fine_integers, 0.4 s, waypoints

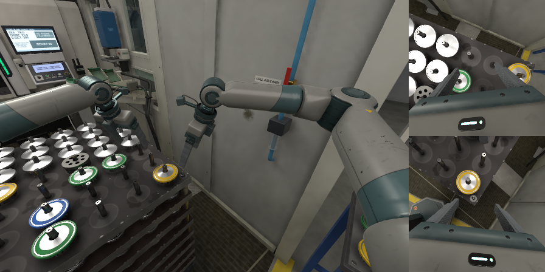R 643 -104 170, 20 27 -94, 81 -58 0, 108. L 780 108 171, 30 -18 -94, -50 -87 0, 108. Base. Camera 146 -22 562, 82 -23 -53, -27 -96 0
64251,-10367,17015,-26281,-13476,-4573,10837,77953,10789,17070,29001,-7758,5165,10832,0,0,0

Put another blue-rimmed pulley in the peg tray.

64174,-10505,17070,-26252,-13462,-4619,10837,77886,10653,17146,29022,-7756,5172,10832,-4754,-4423,-1798
